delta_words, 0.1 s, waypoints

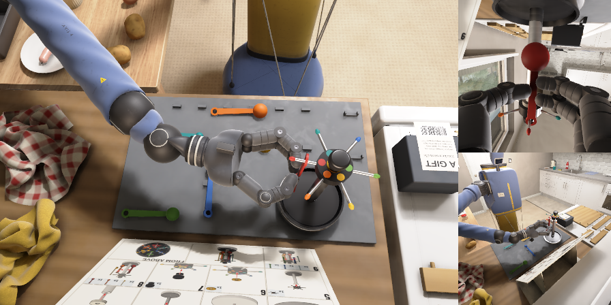R 102 551 187, 97 1 -24, 24 1 97, 6, tips 0 -17 159, 15 11 160, -15 12 160. Base. Camera 1555, -5 92 38, 100 5 0

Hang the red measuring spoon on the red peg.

R right 6 down 1 away 12 cw 15 close 6t500504498i500497498m500497498 B500500500
